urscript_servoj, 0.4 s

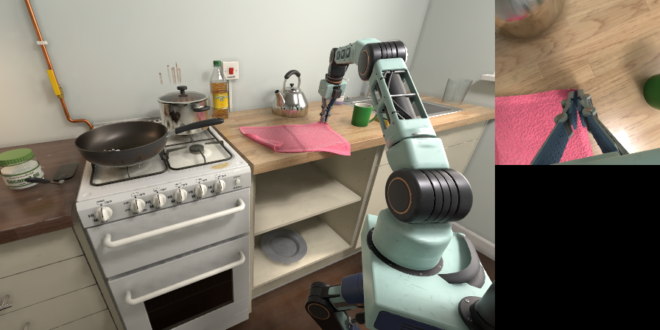R joints 68 47 -6 51 5 65 -19, 270 -677 939, 9 -27 -96, -81 -58 8, 3. Torso joints 230. Camera 221 499 1287, 31 -83 -47, -94 -35 0
servoj([1.1815, 0.8258, -0.1059, 0.8920, 0.0879, 1.1384, -0.3284])
rq_move(249)
set_torso([0.230])

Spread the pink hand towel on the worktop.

servoj([1.1901, 0.8957, -0.0879, 0.8390, 0.0860, 0.9145, -0.4050])
rq_move(244)
